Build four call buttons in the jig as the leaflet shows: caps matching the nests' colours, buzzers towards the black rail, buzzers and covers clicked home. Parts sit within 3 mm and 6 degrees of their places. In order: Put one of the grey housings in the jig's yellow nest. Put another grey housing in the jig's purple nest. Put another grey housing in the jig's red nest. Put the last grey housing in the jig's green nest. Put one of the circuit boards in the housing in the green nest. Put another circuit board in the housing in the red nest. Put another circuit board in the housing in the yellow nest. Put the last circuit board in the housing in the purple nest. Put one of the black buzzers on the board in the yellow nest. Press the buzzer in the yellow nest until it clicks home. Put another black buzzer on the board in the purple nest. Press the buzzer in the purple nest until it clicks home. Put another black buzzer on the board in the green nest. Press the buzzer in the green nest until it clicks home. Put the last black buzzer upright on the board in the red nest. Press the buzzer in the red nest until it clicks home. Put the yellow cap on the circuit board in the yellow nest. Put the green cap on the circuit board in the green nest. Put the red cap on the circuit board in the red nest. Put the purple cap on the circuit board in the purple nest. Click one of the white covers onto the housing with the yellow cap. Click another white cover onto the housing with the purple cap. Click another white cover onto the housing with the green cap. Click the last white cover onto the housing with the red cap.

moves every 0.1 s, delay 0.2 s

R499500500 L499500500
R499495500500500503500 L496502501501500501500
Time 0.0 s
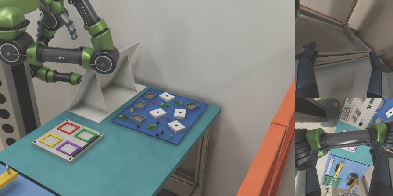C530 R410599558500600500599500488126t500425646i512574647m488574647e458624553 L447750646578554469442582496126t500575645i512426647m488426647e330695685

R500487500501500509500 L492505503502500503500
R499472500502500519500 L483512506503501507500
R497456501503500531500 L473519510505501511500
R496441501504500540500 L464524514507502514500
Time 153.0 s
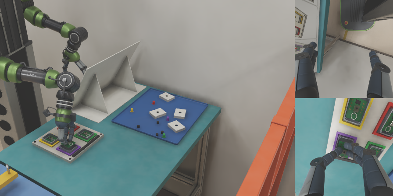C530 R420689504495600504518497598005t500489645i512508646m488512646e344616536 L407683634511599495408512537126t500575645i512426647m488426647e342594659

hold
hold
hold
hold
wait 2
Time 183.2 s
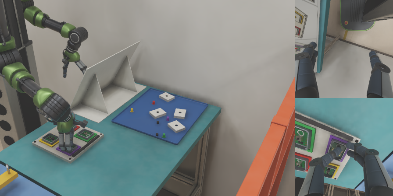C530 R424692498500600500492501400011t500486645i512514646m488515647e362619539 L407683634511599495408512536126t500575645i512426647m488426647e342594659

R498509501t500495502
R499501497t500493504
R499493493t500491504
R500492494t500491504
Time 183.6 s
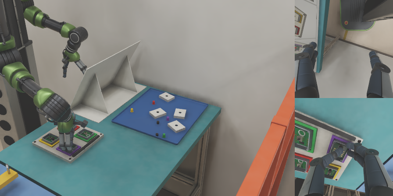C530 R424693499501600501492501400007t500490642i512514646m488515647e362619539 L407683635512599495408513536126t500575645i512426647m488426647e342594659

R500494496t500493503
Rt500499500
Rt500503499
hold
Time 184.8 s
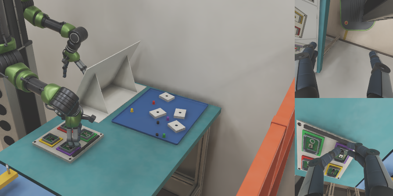C530 R434687500500600500492500400015t500483646i512516646m488515647e364619535 L407683634512599495408512536126t500575645i512426647m488426647e342594659

R584495523501498499500
R580497523500491499500
R575498523500482500500
R564500521499470500500
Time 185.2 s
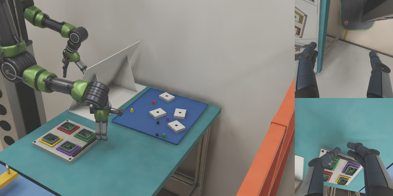C530 R461685507499600500493500400015t500483646i512516646m488516647e380619526 L407683634511599495408512537126t500575645i512426647m488426647e342594659

R554500518499459500500
R543500516499451500500
R537500514499447500500
R531500513498445500500
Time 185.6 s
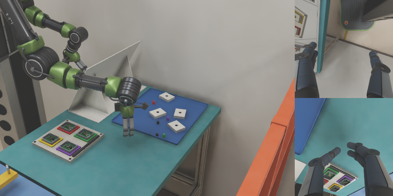C530 R482685513499600498528498404015t500483646i512516646m488516647e403614520 L407683634511599495408512537126t500575645i512426647m488426647e342594659

R527500512498444500500
R524500512497443500500
R522500511498443499500
R520501511498442499500
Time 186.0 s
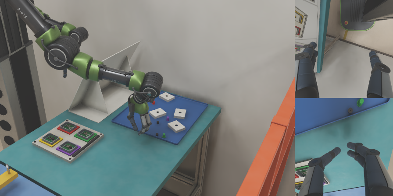C530 R493686517501600496579497439015t500483646i512516646m488516647e423603521 L407683634511599495408512537126t500575645i512426647m488426647e342594659

R519501510498442498500
R517501510498441498500
R515501509498441498500
R514502509499441498500
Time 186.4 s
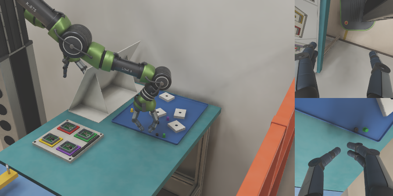C530 R500686520506600496600494500015t500483646i512516646m488516647e435594526 L407683634511599495408512537126t500575645i512426647m488426647e342594659

R513502508499441497500
R512503508500440497500
R511504507500440497500
R510504507500440497500
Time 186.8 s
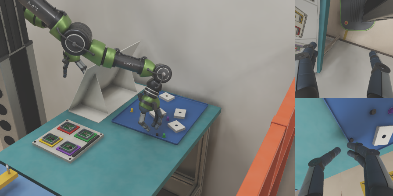C530 R506687523510599501578492563015t500483646i512516646m488516647e436594531 L407683634511599495408512537126t500575645i512426647m488426647e342594659

R510504507500441497500
R508505507501443497500
R508505506502446497500
R506506505502452498500
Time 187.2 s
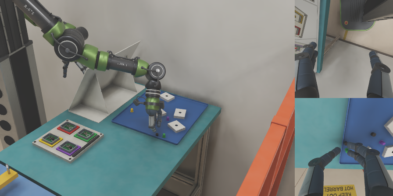C530 R510689526510599509520490597015t500483646i512516646m488516647e428601533 L407683634511599495408512536126t500575645i512426647m488426647e342594659

R505505504502458498500
R504505504501465498500
R502506503501472499500
R501506502501480499500
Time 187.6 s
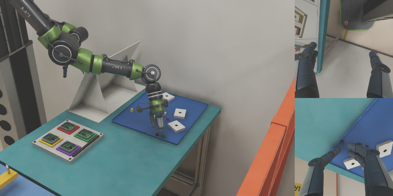C530 R512690528505599515466487593015t500483646i512516646m488516647e422605532 L407683634511599495408512536126t500575645i512426647m488426647e342594659

R501506501501487499500
R500504501501493499500
hold
hold
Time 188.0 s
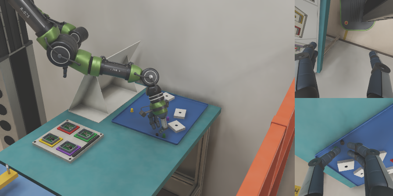C530 R513693528502599517446487583015t500483646i512516646m488516647e421605531 L407683634511599495408512537126t500575645i512426647m488426647e342594659

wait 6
R498499500
hold
hold
hold
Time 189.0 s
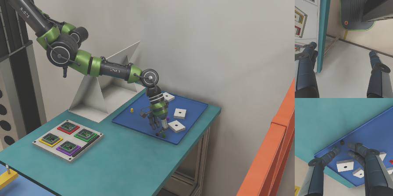C530 R513693528502598517445487582015t500483646i512516646m488516647e421605531 L407683634511599495408512537126t500575645i512426647m488426647e342594659

R498506500
R498512500
R498515500
R499512500
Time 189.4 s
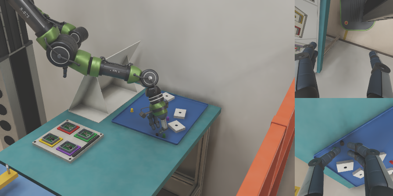C530 R513694528502598517445487582015t500483646i512516646m488516647e421606531 L407683634511599495408512536126t500575645i512426647m488426647e342594659

R498507500
hold
R499500500
hold
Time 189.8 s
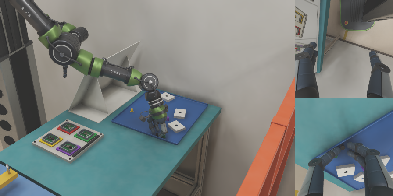C530 R512698528502598517445487582015t500483646i512516646m488516647e423604531 L407683634511599495408512537126t500575645i512426647m488426647e342594659

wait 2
Rt500505500i500495500m500495500
hold
Rt500505500m500495500
Rt500502500i500499500m500498500
